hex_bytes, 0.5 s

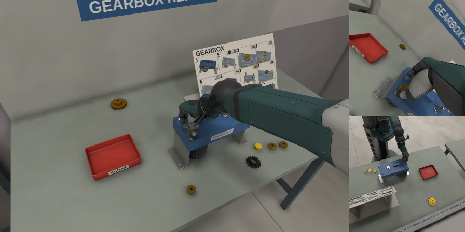R 57 526 492, 0 100 -1, -50 1 87, 23, tips 22 19 125, 15 70 125, 7 44 74. Base. Camera 699, 2 69 73, 100 -3 0

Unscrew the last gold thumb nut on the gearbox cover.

7857437F37F8804846C137FF7DE8078048347FF8008008007FF800800
